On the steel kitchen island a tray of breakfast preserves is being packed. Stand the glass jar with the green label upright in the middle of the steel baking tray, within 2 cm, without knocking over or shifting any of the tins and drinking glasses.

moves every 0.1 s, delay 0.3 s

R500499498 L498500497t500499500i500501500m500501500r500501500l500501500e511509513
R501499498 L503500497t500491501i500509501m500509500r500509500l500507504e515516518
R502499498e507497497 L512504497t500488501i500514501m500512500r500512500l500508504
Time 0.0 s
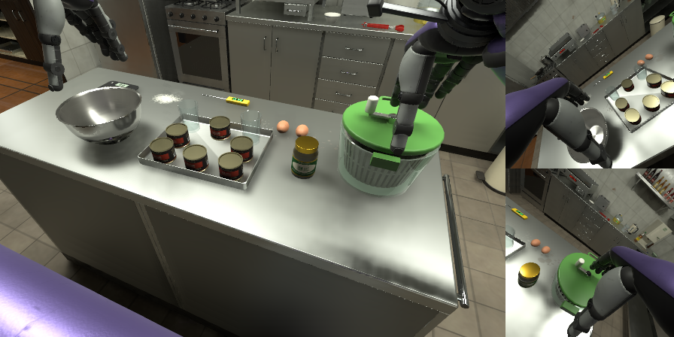C541 R582582385500600500538500592168t526482716i537682718m507683719r478684713l451681680e647577292 L397567423499600500461499408168t526519716i537317718m507317719r478316713l451319680e313566325

R506499496e511494495 L525508496500501500500t500484501i500514500m500512500r500512500
R509497495e514492492 L539508494t500487500i500512500m500512500r500512500l501507503
R510496492e517491490 L548509492t500487500i500512500m500512500r500512500l500508504
R513496491e521488487 L552509492501501500500t500489500i500511500m500512500r500512500l499506503e533511536
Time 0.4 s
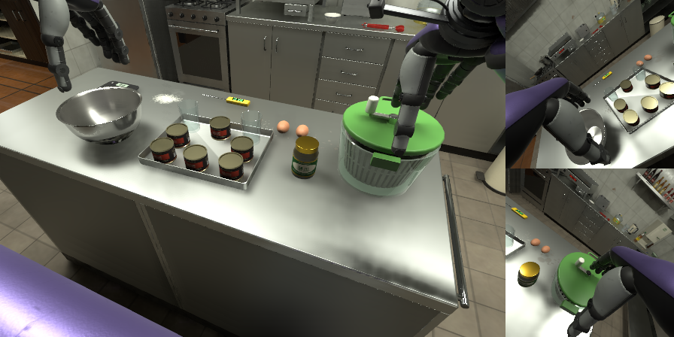C541 R584582384501600500539500592168t526482716i537682718m507683719r478684713l451681680e650575291 L403568422500600500461500408149t527506718i537332719m507329719r478328713l452330686e316569329

R517497490e524485484 L554511492t500493500i500505500m500510500r500505500l499505502e530506532
R520495489e526483481 L553511491501502498500t500496500i500503500m500505500r500505500l500502501
R521495487e526484479 L553512490500503497500t500497500i500503500m500501500r500504500l500503501
R520495487e526483478 L552511491t500490500i500507500m500501500e534508528
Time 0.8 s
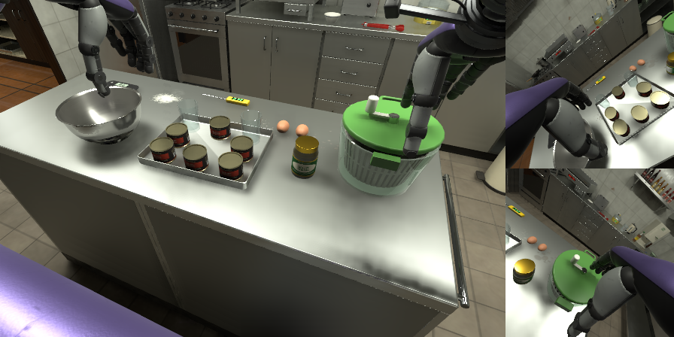C541 R589582381501600500538499592168t526482716i537682718m507683719r478684713l451681680e659568286 L425573420498600500461499408120t527491718i537345719m507344719r478342713l452340690e327572342

R521497487e524483478 L553510491500502498500t499500500i500501500e535505528
R522497487e523484478 L553509492501502498500i500498500e540511529
R520495488e520483479 L553510492501502498500t500505500m500501500e538506526
R517496489e517483480 L553511492500502498500e536501523
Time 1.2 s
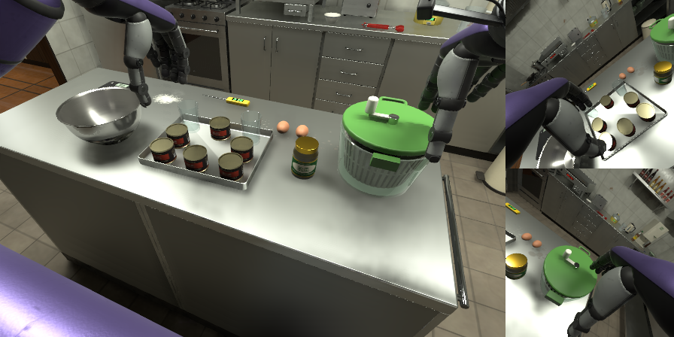C541 R598581377501600500538499592168t526482716i537682718m507683719r478684713l451681680e671560276 L448578417498600500460499409110t527484718i537350719m507346719r478346713l452343691e341574354

R514495491e512487485 L553509492501502498500e540505522
R511497492e507497491 L553511491501502498500e544513521
R508500494 L553512492501502497500e543512519
R505500496 L551512493e535500516
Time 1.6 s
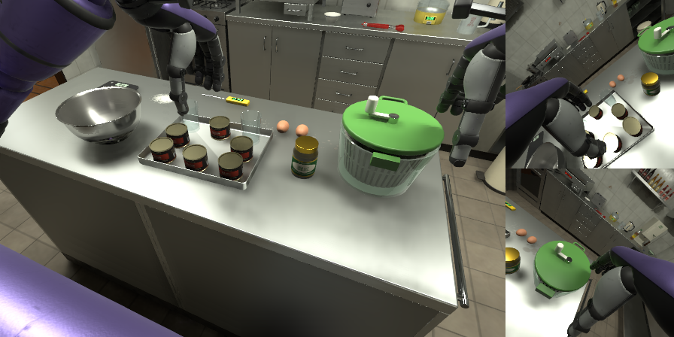C541 R606580373500600500538500592168t526482716i537682718m507683719r478684713l451681680e679552267 L471583414498600500458499409116t526489718i537347719m507347719r478346713l452343691e357575365

R502499496 L550511492501502498500e536498515
L551509492501502498500e542505514
L553510492e547511513
L554510492e548511510
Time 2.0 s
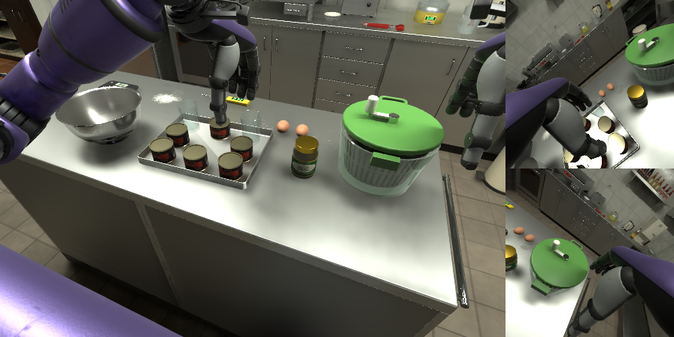C541 R609580371500600500538500592168t526482716i537682718m507683719r478684713l451681680e681551264 L493588411498600500456499410116t526489718i537347719m507347719r478346713l452343691e373573373

L553511491501502498500e547511508
L552512491e545511506
L549516491e542514503
L546519493e537515500
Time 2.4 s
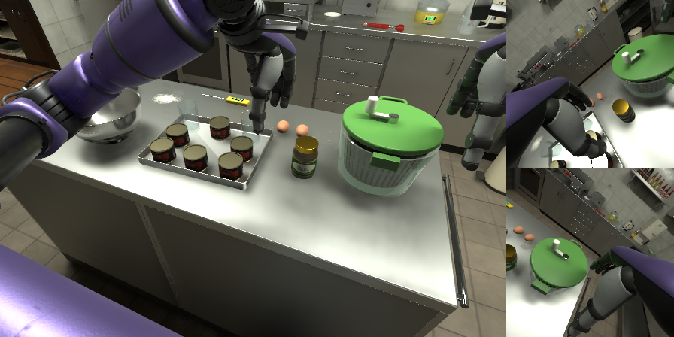C541 R609580371500600500538500592168t526482716i537682718m507683719r478684713l451681680e681552264 L514592409498600499455499410116t526489718i537347719m507347719r478346713l452343691e389575377

L534519494e525516498
L519519495e511517497
L507514497
hold
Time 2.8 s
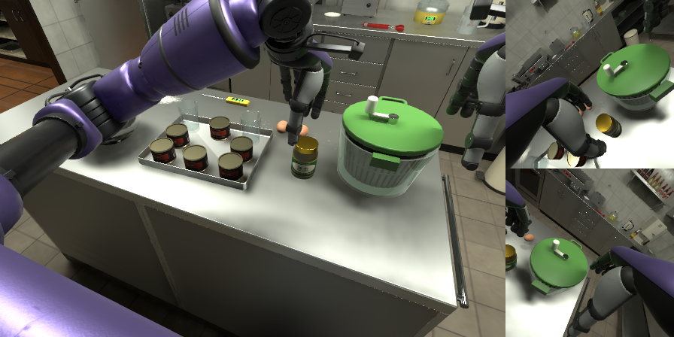C541 R609580371500600500538500592168t526482716i537682718m507683719r478684713l451681680e681551264 L536600406497600500454499411116t526489718i537347719m507347719r478346713l452343691e411578380

hold
hold
hold
hold
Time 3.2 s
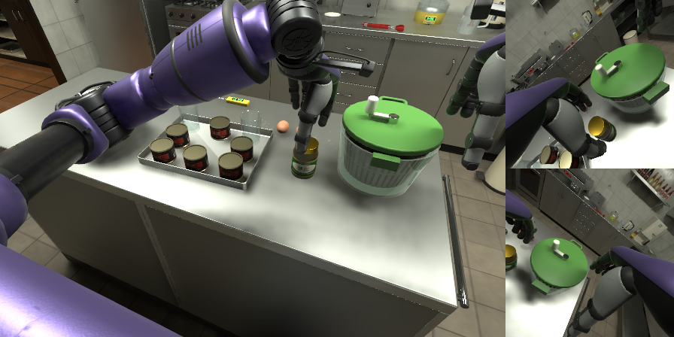C541 R609580371500600500538500592168t526482716i537682718m507683719r478684713l451681680e681551264 L538604405499600501454500411116t526489718i537347719m507347719r478346713l452343691e412580379

hold
R499498498
L499498498
R499498498
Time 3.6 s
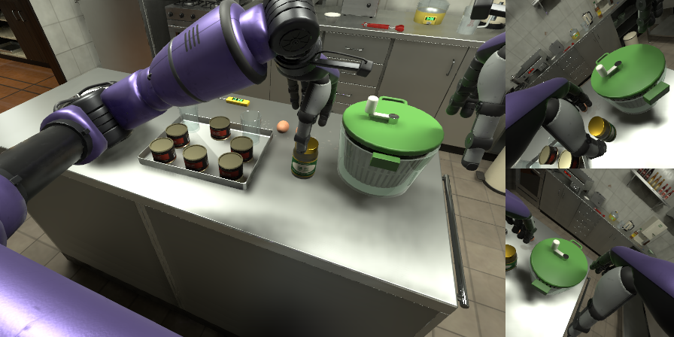C541 R609580371500600500538500592168t526482716i537682718m507683719r478684713l451681680e681551264 L538604405500600501454500411116t526489718i537347719m507347719r478346713l452343691e411581379

hold
hold
R499499499 L500506500
L499515501
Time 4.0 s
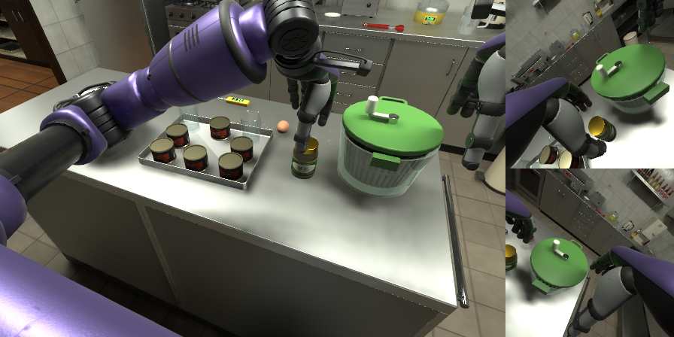C541 R609580370500600500538500592168t526482716i537682718m507683719r478684713l451681680e681551264 L538604405500600501454501411116t526489718i537347719m507347719r478346713l452343691e411581379

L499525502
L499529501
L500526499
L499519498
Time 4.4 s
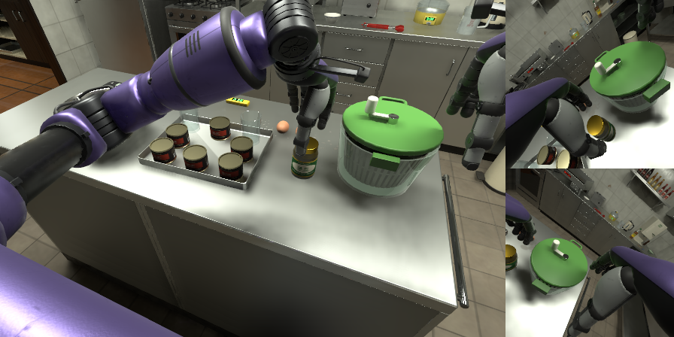C541 R609580370500600500538500592168t526482716i537682718m507683719r478684713l451681680e681551264 L538608406500600501454500411116t526489718i537347719m507347719r478346713l452343691e410582378

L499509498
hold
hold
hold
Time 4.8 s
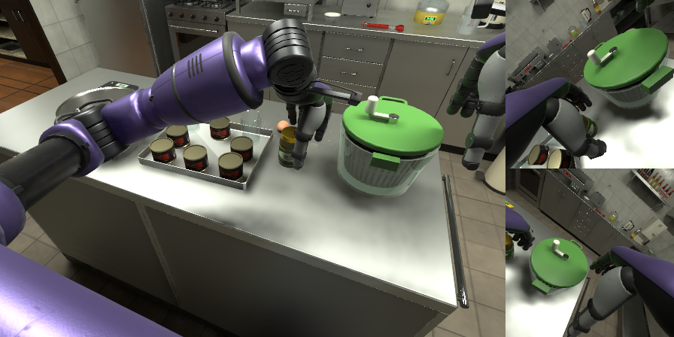C541 R609580370500600500538500592168t526482716i537682718m507683719r478684713l451681680e681551264 L538618406500600500454500411116t526489718i537347719m507347719r478345713l452343691e408589376

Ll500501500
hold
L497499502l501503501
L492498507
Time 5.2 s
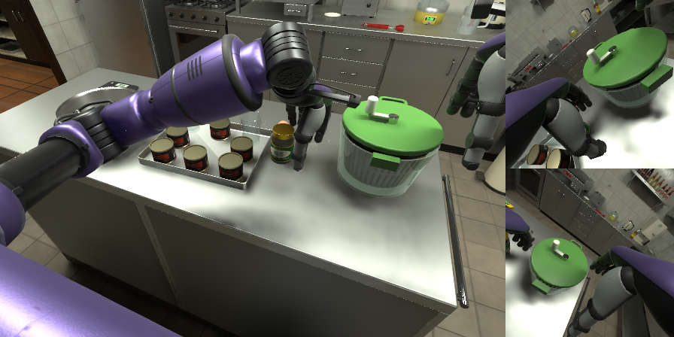C541 R609580370500600500538500592168t526482716i537682718m507683719r478684713l451681680e681551264 L538619406500600501454500411116t526489718i537347719m507347719r478346713l452342691e408589376

L485498514l501504501e487499500
L480498520l500499500e482498499
L479499523l499497499
L479498525
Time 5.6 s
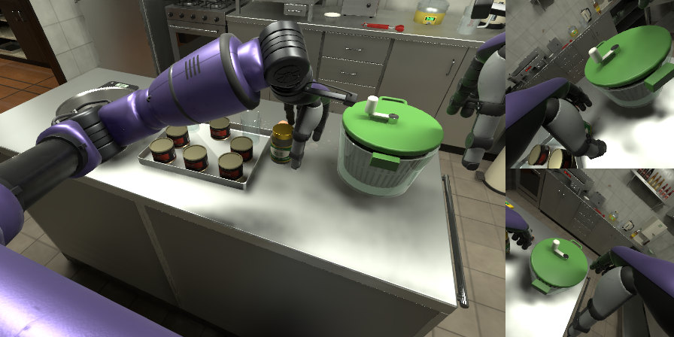C541 R609579370500600500538500592168t526482716i537682718m507683719r478684713l451681680e681551264 L535618409499600501454501411116t526489718i537347719m507347719r478346713l453346692e404588376

L481499522
L483499518
L489499511
L495498504
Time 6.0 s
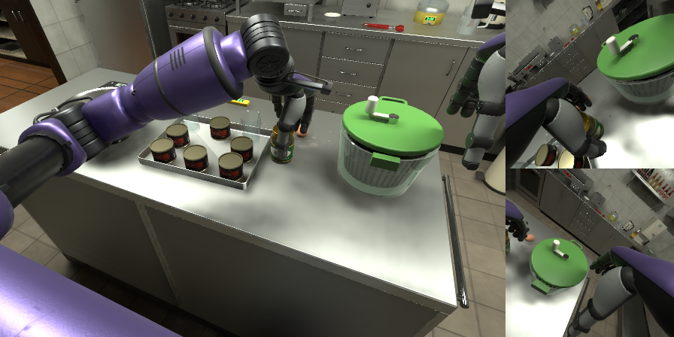C541 R609580370500600500538500592168t526482716i537682718m507683719r478684713l451681680e681551264 L526618420500600500454500411116t526489718i537347719m507347719r478346713l452343691e396587375

hold
L500499498501500500500
hold
hold
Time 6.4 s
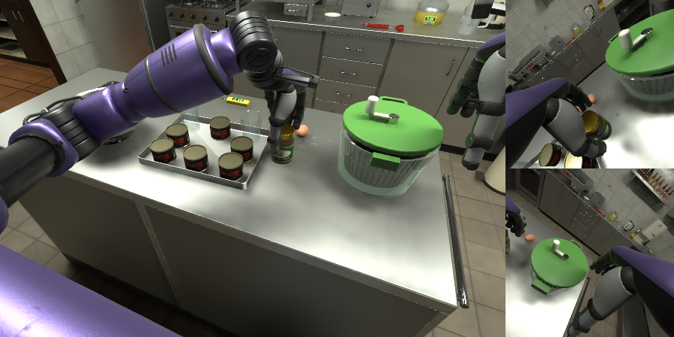C541 R609580370500600500538500592168t526482716i537682718m507683719r478684713l451681680e681551264 L523618423500600500454500411116t526489718i537347719m507347719r478346713l452343691e393587375

Lt500491500i500509500m500508500r500508500l500510500
Lt500488500i500512500m500512500r500512500l500513500
Lt500488500i500512500m500512500r500512500l500512500
Lt500490500i500512500m500512500r500512500l500512500
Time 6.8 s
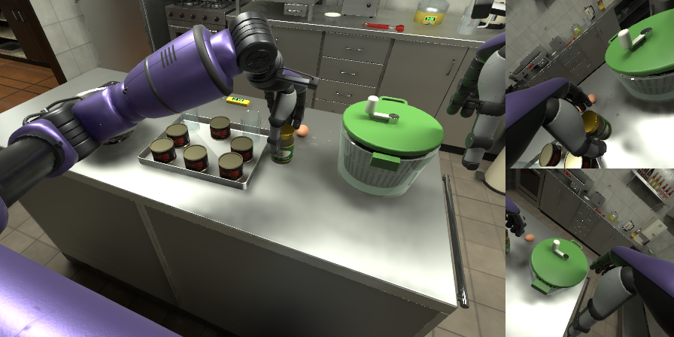C541 R609580370500600500538500592168t526482716i537682718m507683719r478684713l451681680e681551264 L523618423500600500454501411115t526489718i537347719m507347719r478346713l452343691e393587375

Lt500491500i500512500m500512500r500512500l500513500
Lt500491500i500512500m500512500r500512500l500512500
Lt500491500i500512500m500512500r500512500l500512500
Lt500491500i500512500m500512500r500512500l500505500
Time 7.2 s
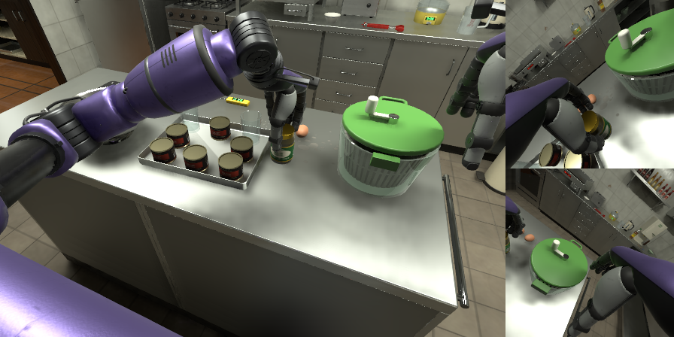C541 R609580370500600500538500592168t526482716i537682718m507683719r478684713l451681680e681551264 L523618423500600500454500411080t527472718i537366719m507365719r478364713l452364691e393587375

Lt500499500i500500499m500499500r500504500l500501500
L500499499t501487497i500505498m500500498
Lt502472494i500511497m500503497
Lt502466492i499516496m500507497
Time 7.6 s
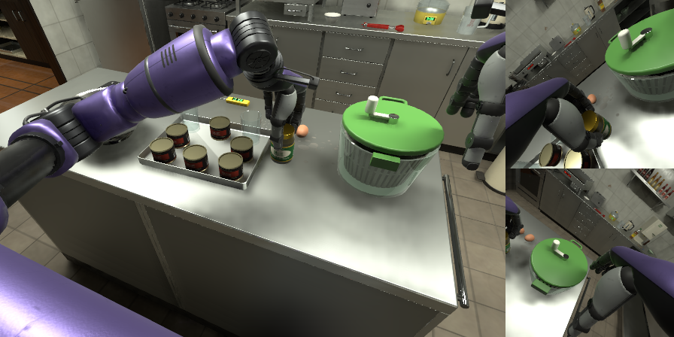C541 R609580370500600500538500592168t526482716i537682718m507683719r478684713l451681680e681551264 L523618423500600500454500411065t527467718i537376720m507376720r478378713l452374691e393587375

L500494499t502469493i499517496m500508498
L500486499t503467493i499522496m500513498r500504500l500504500
L500473499
L500460498r500504500e513481508
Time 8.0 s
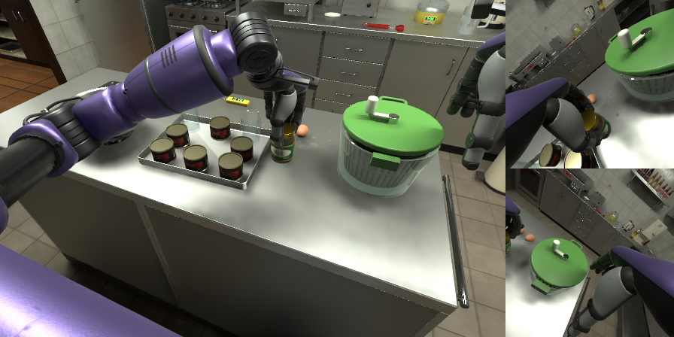C541 R609580370500600500538500592168t526482716i537682718m507683719r478684713l451681680e681551264 L523618423500600501454501411062t526462717i537374719m507374718r478376713l452373691e393587375

L500456497
L499464498
L499478499
L499491499
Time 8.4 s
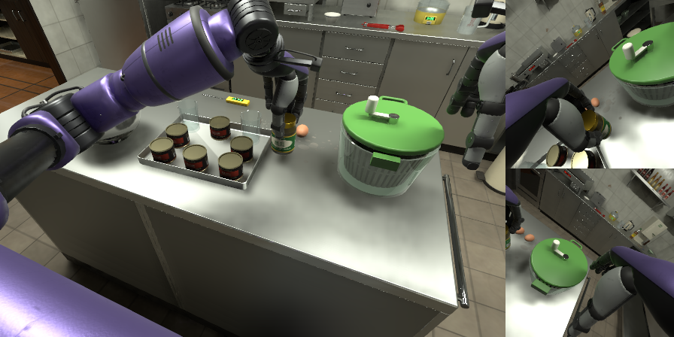C541 R609579370500600500538500592168t526482716i537682718m507683719r478684713l451681680e681551264 L523605423500600501454501411062t526463717i537375720m507375720r478381713l452377691e395580377

hold
hold
hold
hold
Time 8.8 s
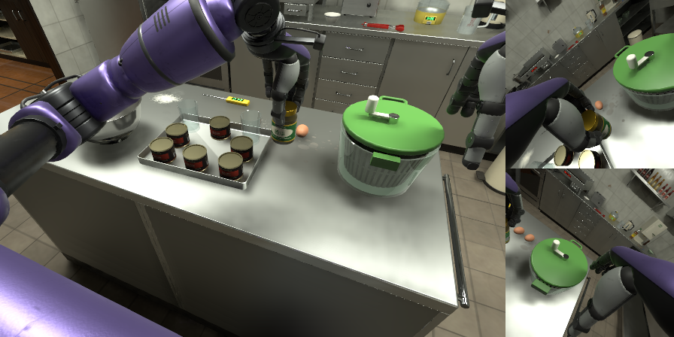C541 R609579370500600500538500592168t526482716i537682718m507683719r478684713l451681680e681551264 L523600423500600500454500411062t526463717i537375719m507375720r478381713l452377691e396577378

hold
L500496498
hold
hold
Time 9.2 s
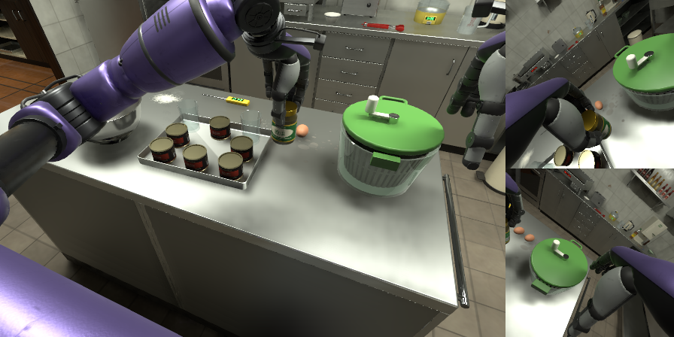C541 R609579370500600500538500592168t526482716i537682718m507683719r478684713l451681680e681551264 L523600423500600500454500411062t526463717i537375719m507375720r478381713l452377691e396577378

hold
L492495495
L482493491500501500500
L469489488500502500500
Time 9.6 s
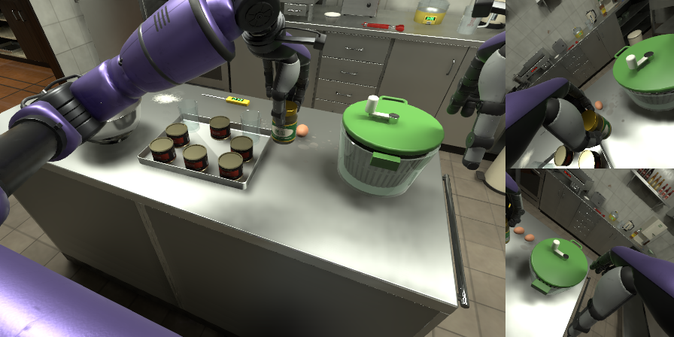C541 R609579370500600500538500592168t526482716i537682718m507683719r478684713l451681680e681551264 L523599423500600500454500411062t526463717i537375719m507375720r478381713l452377691e397577378

L458488487500503500500
L450488490499504500500
L446490495498504501500e454497486
L445490504498505501500
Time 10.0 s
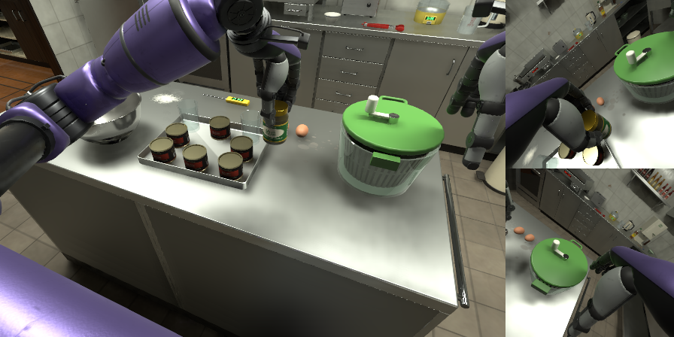C541 R609579370500600500538500592168t526482716i537682718m507683719r478684713l451681680e681551264 L514597419500600502452502412062t526463717i537375720m507375720r478381713l452377691e390577377

L445491511498505501500
L447494518497504501500
L449497524498504501500
L453502525499503501500
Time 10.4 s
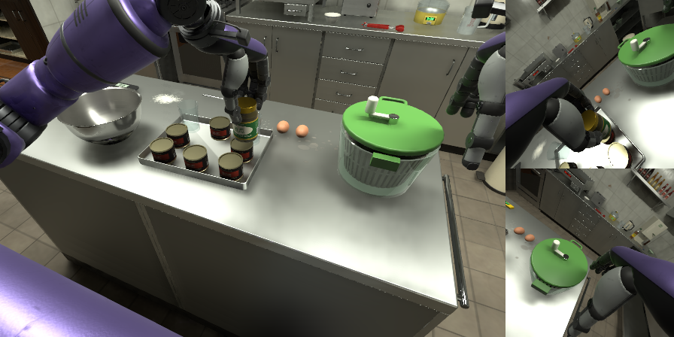C541 R609580370500600500538500592168t526482716i537682718m507683719r478684713l451681680e681551264 L492594419501600503445503416061t526463717i537375720m507375720r478381713l452377691e367576369

L458506523499502501500
L470510515500501500500
L482512509
L492507502
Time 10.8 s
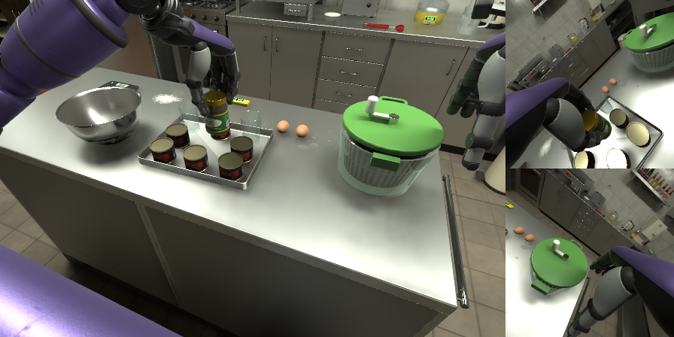C541 R609580370500600500538500592168t526482716i537682718m507683719r478684713l451681680e681551264 L471595428501600500440501420061t526463717i537375720m507375720r478381713l452377691e350575360

hold
L500496498
hold
L500499499500500501500
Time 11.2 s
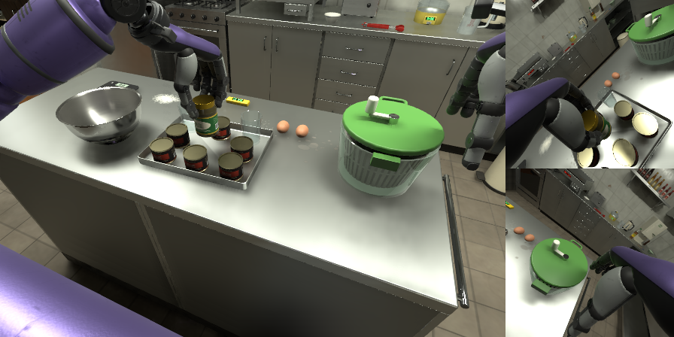C541 R609580370500600500538500592168t526482716i537682718m507683719r478684713l451681680e681551264 L464599432501600500439501421061t526463717i537375720m507375720r478381713l452377691e342576354

L500505500e509504506
L501512500e506506503
L500522499
L499527499t504466492m501513496
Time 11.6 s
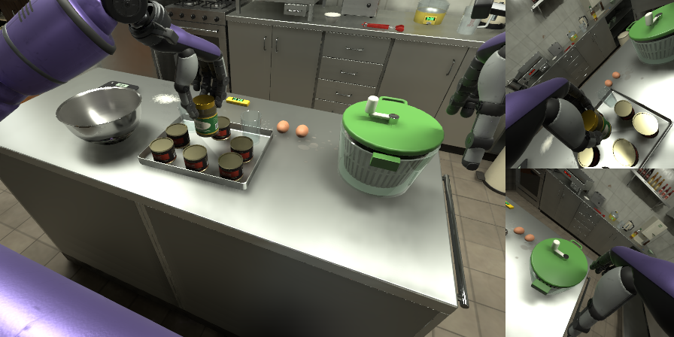C541 R609580370500600500538500592168t526482716i537682718m507683719r478684713l451681680e681551264 L464600432500600500439500421061t526463717i537375720m507375720r478381713l452377691e342576355

L498528499
L499523499
L499515498
L499508498
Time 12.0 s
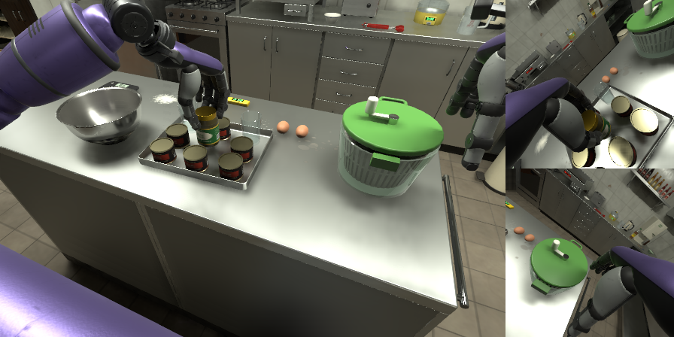C541 R609580370500600500538500592168t526482716i537682718m507683719r478684713l451681680e681551264 L464612433500600500439500421061t527463717i537375720m507375720r478381713l452377691e340579352

hold
L499499499
hold
hold
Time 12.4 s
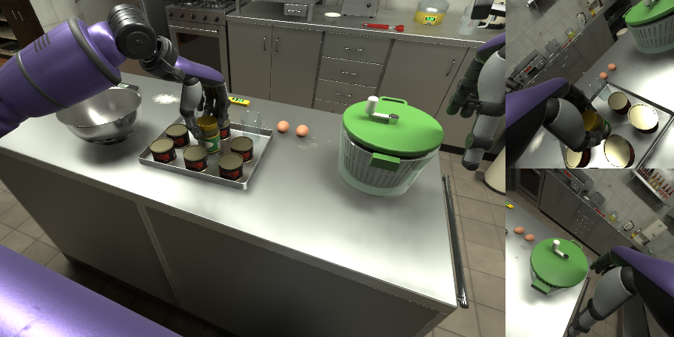C541 R609580370500600500538500592168t526482716i537682718m507683719r478684713l451681680e681551264 L464617433500600500439500421061t527463717i537375719m507375719r478381713l452377691e339581351

L500501499t502474495i499516497m501509497
Lt501491499i500505499m500503499
Lt500501500i500499500m500499500r500499500l500499500
Lt500502500i500498500m500498500r500497500l500497500
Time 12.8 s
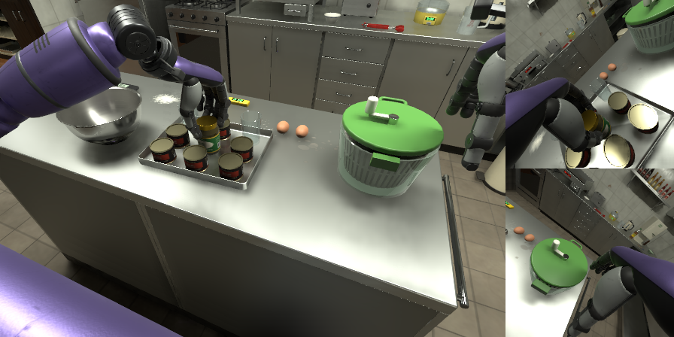C541 R609580370500600500538500592168t526482716i537682718m507683719r478684713l451681680e681551264 L464618433500600501439501421061t527463717i537375719m507375719r478381713l452377691e339581351

Lt500502500i500496500m500496500r500496500l500496500
Lt500503500i500496500m500496500r500495500l500495500
Lt500511500i500488500m500488500r500483500l500485500
Lt500513500i500487500m500487500r500482500l501486500
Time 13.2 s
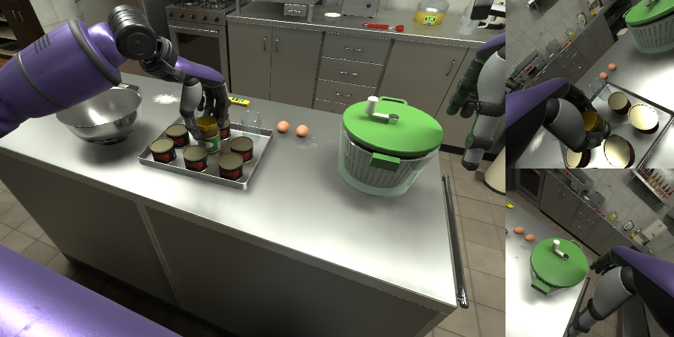C541 R609580370500600500538500592168t526482716i537682718m507683719r478684713l451681680e681551264 L464618433500600500439501421066t527466718i537373720m507373719r478379713l452375691e339581351

Lt500509500r500485500l500488500
Ll499492500
Ll499495500
hold
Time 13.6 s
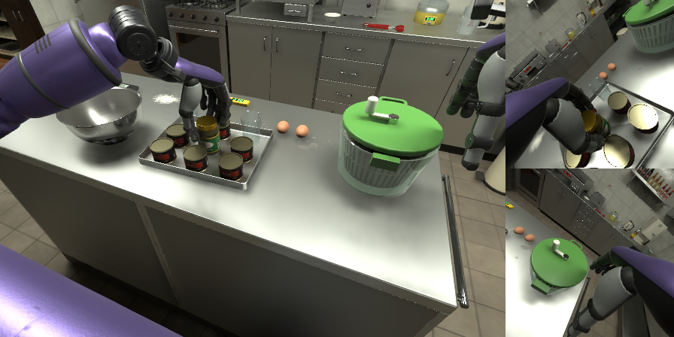C541 R609580370500600500538500592168t526482716i537682718m507683719r478684713l451681680e681551264 L464618433500600500439500421091t527477718i537360720m507360719r478361713l453360691e339581351

L499497499
L499491499
L499483499
L500471499
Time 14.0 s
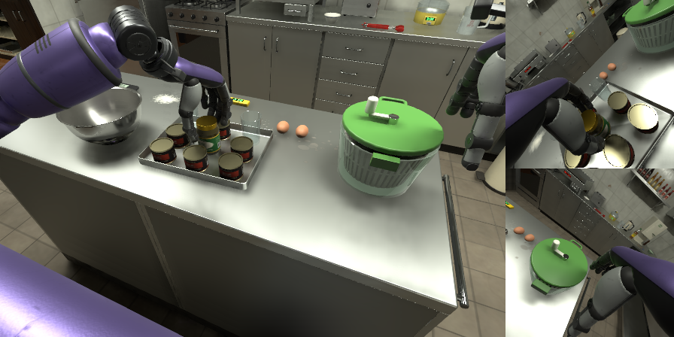C541 R609580370500600500538500592168t526482716i537682718m507683719r478684713l451681680e681551264 L464618433500600500439500421094t527479718i537358720m507358719r478357713l452354691e339581351

L499461499
L493454500
L486454500
L477460501
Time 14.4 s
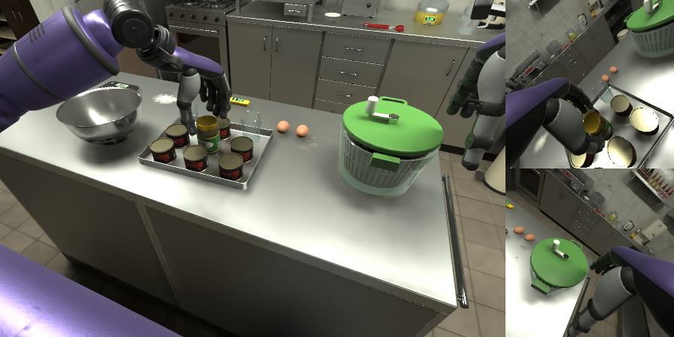C541 R609580370500600500538500592168t526482716i537682718m507683719r478684713l451681680e681551264 L464607433500600501439501420094t527479718i537358720m507358719r478357713l452354691e341578353

L472468502
L475479501e497491500
L482486501
L491494500
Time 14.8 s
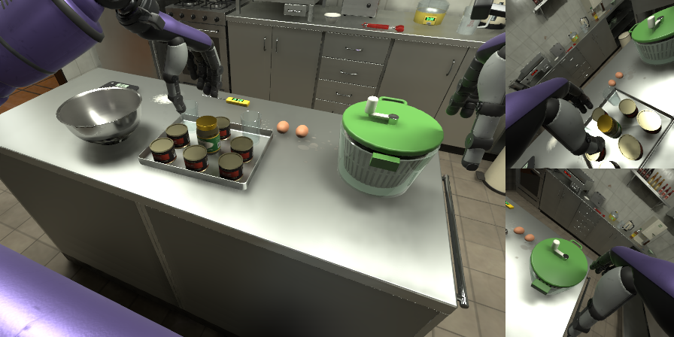C541 R609580370500600500538500592168t526482716i537682718m507683719r478684713l451681680e681551264 L456590434500600501439501421094t527479718i537358720m507358719r478357713l452354691e339572353

hold
hold
hold
hold
